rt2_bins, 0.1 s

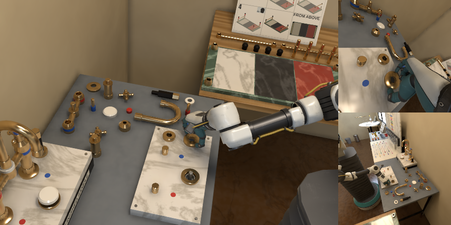R 281 -510 44, 0 0 -100, 41 -91 0, 34, tips 15 13 117, 16 80 117, 6 43 72, -10 40 65, -21 39 59. Base. Camera 504 299 938, -12 -72 -69, -99 9 8

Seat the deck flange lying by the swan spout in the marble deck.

0 128 128 128 128 128 128 151 128 128 128 128 128 128 128 128 128 128 128 128 128 128 128 128 128 128
